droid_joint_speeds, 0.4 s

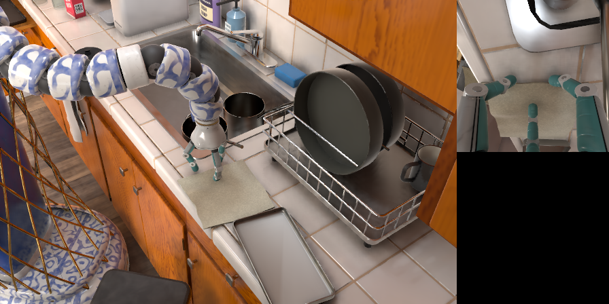R joints -40 6 27 18 48 -32 19, 709 -130 21, 3 -4 -100, 99 11 2, 62, tips 0 -39 147, 34 19 147, -34 19 147. Torso joints 871. Camera 949 -1081 964, -14 73 -67, 98 19 0

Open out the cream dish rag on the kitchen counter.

[-0.03, 0.00, -0.01, -0.02, -0.03, 0.02, -0.02, 0.56, 0.000, 0.000, 0.000, 0.000, 0.000, 0.000, 0.000, 0.000, 0.000, 0.000]
